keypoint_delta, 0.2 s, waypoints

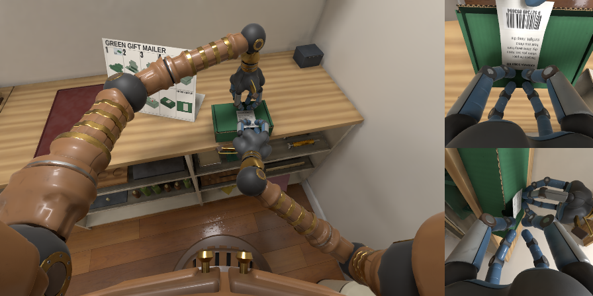R 117 590 473, 13 33 93, 66 -73 16, 25, tips 0 -22 179, 21 0 179, 0 22 179, -22 0 179. L 96 609 617, 0 100 0, -59 0 -81, 25, tips 0 22 178, 24 1 179, 1 -22 178, -23 1 178. Base. Head 1 57. Camera 704, 0 84 54, 100 0 0

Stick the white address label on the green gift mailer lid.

R498502499497507496503501499t500498500i502500500m500502500r498500500 L500509501496499494502500503t500501500i500498500m497496502r499497501 B500500500
